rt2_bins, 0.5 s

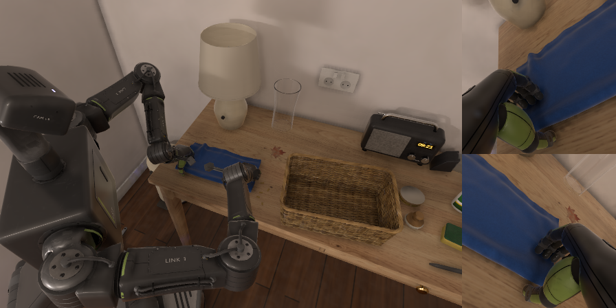R 514 68 18, 2 2 -100, 69 73 3, 52, tips 15 13 124, 21 80 125, 4 80 125, -13 81 121, -27 83 109. L 338 234 17, 2 3 -100, -65 -76 -4, 51, tips 15 -13 125, 21 -80 125, 4 -80 125, -13 -81 122, -27 -82 109. Camera 263 -506 863, 23 64 -73, 93 -36 -3

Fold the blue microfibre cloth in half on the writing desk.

0 131 131 128 123 133 128 157 129 136 128 128 123 128 128 123 128 128 123 128 128 123 128 131 132 128 123 133 128 187 128 117 127 128 135 127 128 134 128 128 132 128 128 132 128
